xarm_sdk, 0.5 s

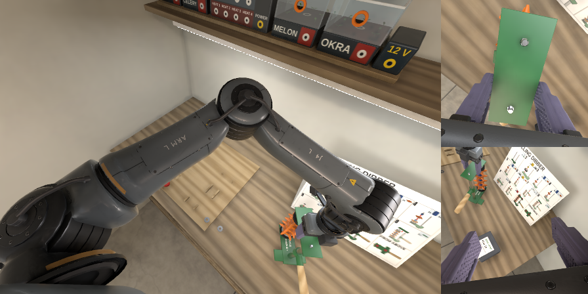R 542 -398 553, 30 66 -69, 94 -10 32, 94. L 502 29 229, -1 0 -100, 80 -60 -1, 56. Base. Camera 199 63 840, 32 52 -79, 85 -53 0
right.set_servo_cartesian([542.2, -398.0, 553.0, 155.2, -40.8, 100.8])
right.set_gripper_position(850)
left.set_servo_cartesian([501.7, 29.2, 229.2, -179.7, 0.2, 53.1])
left.set_gripper_position(503)
base.move(0.0, 0.0, 0.0)

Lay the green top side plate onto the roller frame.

right.set_servo_cartesian([542.1, -397.9, 553.1, 155.2, -40.8, 100.8])
left.set_servo_cartesian([502.3, 28.8, 219.6, -179.8, 0.1, 53.0])
left.set_gripper_position(377)
base.move(0.0, -0.1, 0.0)
